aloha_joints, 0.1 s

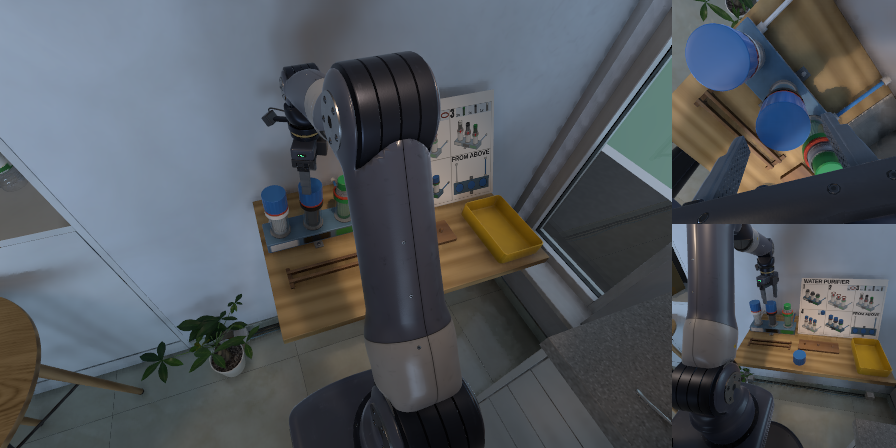R joints -2 41 65 0 74 115, 591 17 200, 0 0 -100, 92 -39 0, 75. Torso joints 547. Base. Head -17 50. Camera 15 131 719, 62 -19 -76, -30 -95 0
[-0.031, 0.713, 1.142, 0.001, 1.285, 2.006, 0.68, 0.547, 0.000, 0.000, 0.000, -0.301, 0.868]

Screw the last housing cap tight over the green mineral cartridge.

[-0.019, 0.668, 1.137, 0.000, 1.337, 1.858, 0.68, 0.547, 0.000, 0.000, 0.000, -0.302, 0.868]
